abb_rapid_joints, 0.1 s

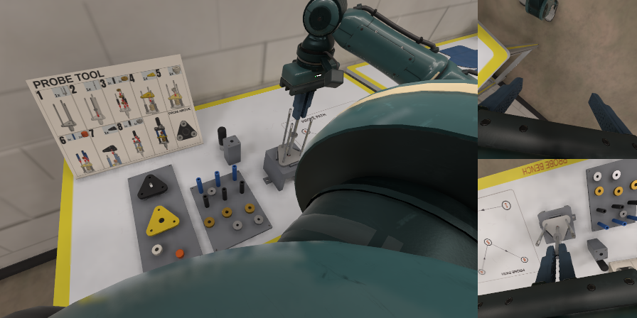R joints -37 73 53 120 86 -109 37, 292 -467 1045, 0 0 -100, 34 94 0, 7. L joints 87 96 -94 136 -95 84 -123, 278 361 983, 0 0 -100, -29 96 0, 110. Torso joints 447. Base. Head -45 49. Camera 85 -55 1372, 47 -47 -75, -70 -71 0
T_ROB_R: MoveAbsJ [-36.7,73.2,52.8,119.6,85.5,-109.5,36.6], vmax, fine, tool0;
T_ROB_R: g_MoveTo 7.0;
T_ROB_L: MoveAbsJ [87.0,96.0,-94.4,136.1,-94.9,84.4,-122.9], vmax, fine, tool0;
T_ROB_L: g_MoveTo 110.0;
Set_torso [446.6];
Set_base [0.0,0.0,0.0];
Set_head [-44.7,48.6];

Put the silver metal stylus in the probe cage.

T_ROB_R: MoveAbsJ [-37.4,72.6,52.3,120.1,84.3,-108.4,36.5], vmax, fine, tool0;
T_ROB_R: g_MoveTo 0.4;
T_ROB_L: MoveAbsJ [86.7,96.0,-94.7,136.0,-95.3,84.0,-122.9], vmax, fine, tool0;
Set_torso [448.6];
